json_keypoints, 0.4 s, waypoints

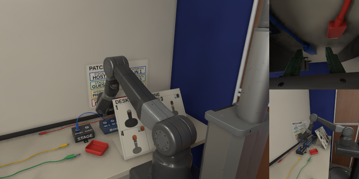R 700 -128 21, -1 -77 -64, 100 -1 0, 44. Base. Camera -358 388 631, 83 -45 -34, -48 -88 1
{"arm": {"points": [701.0, -35.7, 96.9, 667.7, -127.9, 20.7, 731.4, -128.7, 20.4]}, "base": [0.0, 0.0, 0.000]}

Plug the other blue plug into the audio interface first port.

{"arm": {"points": [700.0, -36.1, 92.7, 666.8, -128.4, 16.3, 731.7, -128.6, 15.9]}, "base": [0.1, 0.2, 0.000]}
